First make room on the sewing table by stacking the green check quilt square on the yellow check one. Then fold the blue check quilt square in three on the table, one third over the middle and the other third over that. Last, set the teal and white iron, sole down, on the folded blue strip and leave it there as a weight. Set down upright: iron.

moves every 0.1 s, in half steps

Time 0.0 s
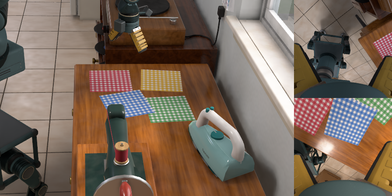C533 R494691626500600500578500437087e432589606 L437672726500600500578500437087e360594711

R500500500500500500460
R506506500500504500460
R516518500500510500460
R537536501500518500500
R558558501500530500500
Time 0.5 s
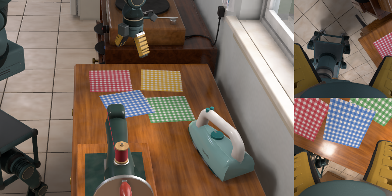C533 R500697626500600500571500430068e437591608 L437672726500600500578500437087e359594711

R575574503500538500463
R580582504500542500500
R582584504499544498500
R582582504499544498500
R583582503499544498500
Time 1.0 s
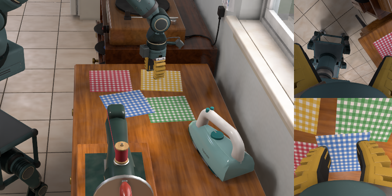C533 R521718627499600500539500408042e457611615 L437672726500600500578500437087e359594711

R577576503499540498500
R563562502499532498500
R542540502499522498500
R523520500501512498500
R509508502502506499500
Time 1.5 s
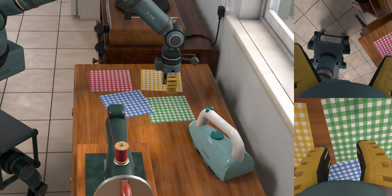C533 R533730627500600500518500402042e467629620 L437672726500600500578500437087e359594711

hold
hold
R499502498
R497514497
R495530497
R493548496
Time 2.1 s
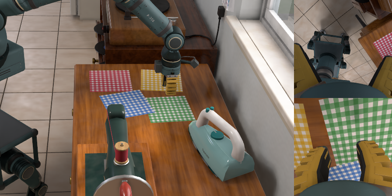C533 R533733627500600500518500402042e468631620 L437672726500600500578500437087e360594711

R492554494
R495546495
R498532499
R498524501
R500520500
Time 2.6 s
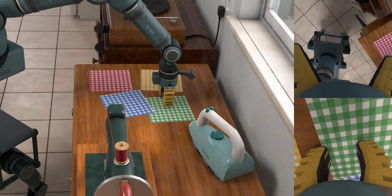C533 R531744626500600500518500402042e470638620 L437672726500600500578500437087e359594711

R500516500500500500497
hold
hold
hold
hold
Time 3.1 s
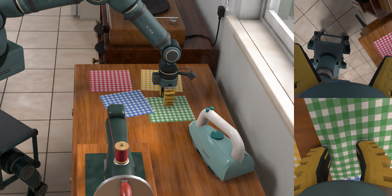C533 R532744626500600500517500402041e470638620 L437672726500600500578500437087e360594711

hold
R498514501500500500490
R498514501500500500490
R498516501501500502490
R498516499501500502490
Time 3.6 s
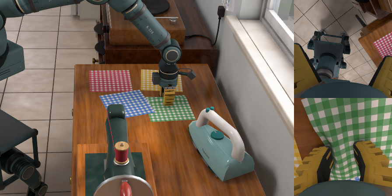C533 R532744626501600500517500402034e470638620 L437672726500600500578500437087e360594711

R498514499501500502490
hold
R498514501501500502490
R498514501500500500490
R498514501500500500490
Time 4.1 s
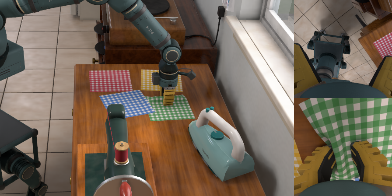C533 R532744626501600500517500402026e470638620 L437672726500600500578500437087e360594711

hold
R498514501499500502490
R498514501501500502490
R498512501501500502493
R498512499500500500494
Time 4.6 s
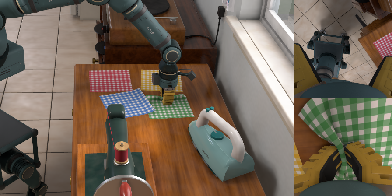C533 R532744626500600500517500402004e470638620 L437672726500600500578500437087e359594711

hold
R498510501
R498510501501500502500
hold
hold
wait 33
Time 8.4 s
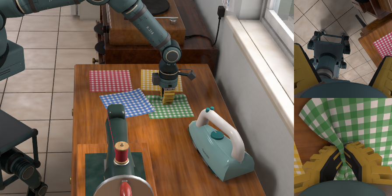C533 R532744626500600500517500402004e470638620 L437672726500600500578500437087e360594711

R498500499
R498490499
R499478498
R501468498
R500466500
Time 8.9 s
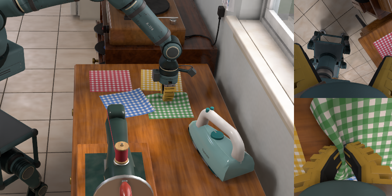C533 R531739626500600500517500402004e469635619 L437672726500600500578500437087e360594711

R500470506
R499476519500502500500
R495482530500504500500
R493488537500506500500
R494494541500506500500
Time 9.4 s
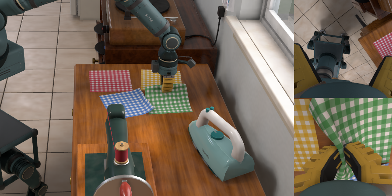C533 R530734632500600500514500401004e467630622 L437672726500600500578500437087e360594711

R493498545500506500500
R494498547500506500500
R496498549500508500500
R497500550500508500500
R498502554500508500500
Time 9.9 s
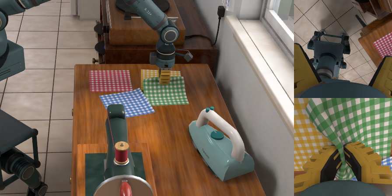C533 R529734645500600500508500400004e466630630 L437672726500600500578500437087e360594711

R498502554500508500500
R498502554500508500500
R498504554500508500500
R498508550500506500500
R500512549500504500500
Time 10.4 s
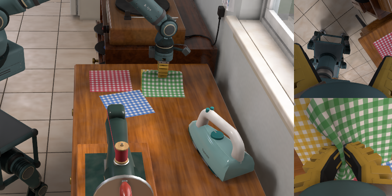C533 R528735659500600500501500400004e466632638 L437672726500600500578500437087e359594711

R499514546
R500518541
R500522539
R499524537
R500522533
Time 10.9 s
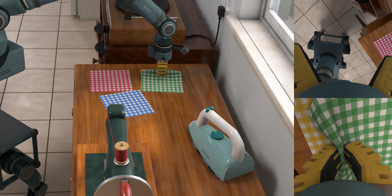C533 R528741670500600500501500400004e466639645 L437672726500600500578500437087e359594711

R501516527
R500510516
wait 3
R499500498500500500521
hold
hold
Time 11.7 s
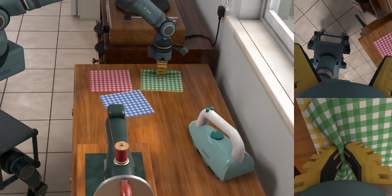C533 R528742673500600500501500400004e466641648 L437672726500600500578500437087e359594711

hold
hold
hold
hold
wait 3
R500492500
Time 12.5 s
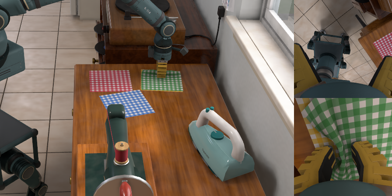C533 R528742673500600500501500400027e466641648 L437672726500600500578500437087e360594711

R500480500
R500462500
R499448496
R495446489500506500500
R492456477500514500500
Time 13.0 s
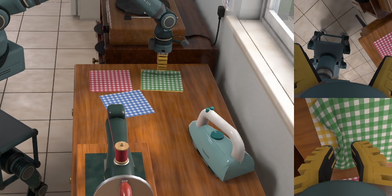C533 R528732672500600500499500400027e464633646 L437672726500600500578500437087e360594711

R486472460501526502500
R479484441501544502500
R473490426500556500500
R469494421500558500500
R466496416500560500500
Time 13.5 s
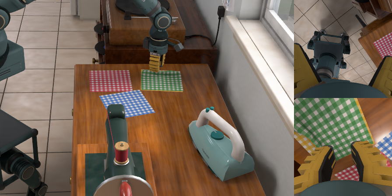C533 R522728656500600500461500408027e461622640 L437672726500600500578500437087e360594711

R467496413500562500500
R469496421500562500500
R473498428499562502500
R474504432499556502500
R472512425500550500500
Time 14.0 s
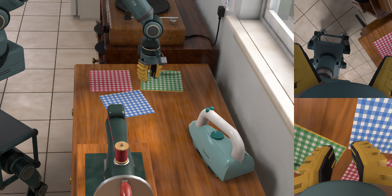C533 R514727635500600500418500443027e458615633 L437672726500600500578500437087e360594711

R474514430500540500500
R481512449500530500500
R490506476500518500500
R496502491
hold
